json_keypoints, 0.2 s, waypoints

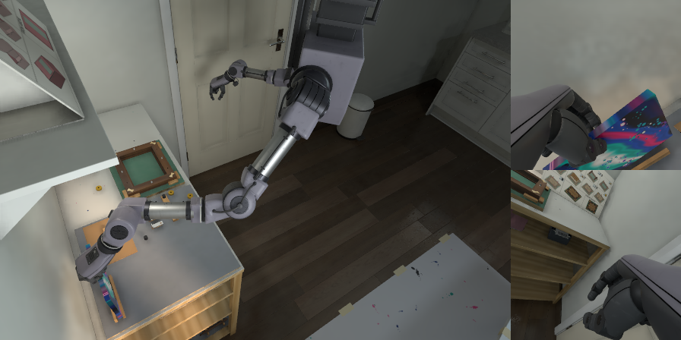R 517 -452 89, 8 1 -100, 97 24 8, 8, tips 15 30 124, 22 63 126, 5 43 74, -11 40 66, -27 38 59. L 538 669 211, 2 2 -100, -71 -70 -3, 7, tips 15 -35 124, 21 -57 125, 5 -57 125, -12 -41 57, -27 -38 53. Base. Camera 66 991 1142, 9 -67 -73, -97 -21 8
{"right": {"points": [507.3, -452.2, 208.7, 503.7, -454.8, 88.0, 530.6, -448.2, 90.3], "thumb": [15.4, 30.4, 124.0], "index": [21.9, 63.1, 126.0], "middle": [5.0, 43.4, 74.0], "ring": [-11.3, 40.4, 65.7], "little": [-27.0, 37.6, 59.4]}, "left": {"points": [535.5, 666.5, 331.0, 528.9, 660.1, 210.6, 547.9, 678.7, 211.5], "thumb": [14.6, -35.2, 123.6], "index": [21.3, -57.0, 124.9], "middle": [5.0, -56.6, 124.7], "ring": [-11.6, -41.0, 56.7], "little": [-27.3, -38.5, 53.1]}, "base": [0.0, 0.0, 0.000]}

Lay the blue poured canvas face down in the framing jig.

{"right": {"points": [507.9, -453.0, 208.7, 503.7, -454.6, 88.0, 530.5, -448.2, 90.1], "thumb": [15.2, 29.6, 125.0], "index": [22.0, 63.1, 126.0], "middle": [5.0, 43.3, 73.9], "ring": [-11.6, 40.5, 64.9], "little": [-27.2, 37.6, 58.8]}, "left": {"points": [535.6, 666.4, 331.3, 531.1, 662.5, 211.1, 545.3, 676.6, 211.8], "thumb": [18.8, -66.0, 109.1], "index": [20.4, -40.8, 118.0], "middle": [5.0, -41.4, 116.7], "ring": [-11.6, -42.9, 55.9], "little": [-27.2, -39.0, 52.1]}, "base": [0.0, -1.0, 0.002]}
